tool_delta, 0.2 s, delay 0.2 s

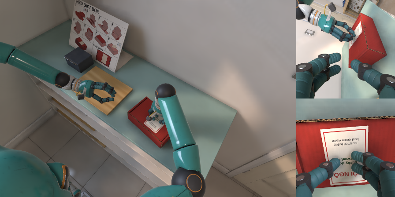R 96 737 388, 0 100 7, -73 -5 68, 18, tips 0 -18 145, 12 17 147, -12 17 147. L -126 677 469, 96 18 -21, -23 94 -25, 16, tips 0 17 145, 12 -16 147, -12 -16 146. Base. Camera 1645, 5 82 56, 100 -7 0

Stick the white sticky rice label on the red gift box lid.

R500500508500500500501t500499501i500500500m500499500 L500500499500501501501t500500500i500500500m500501500
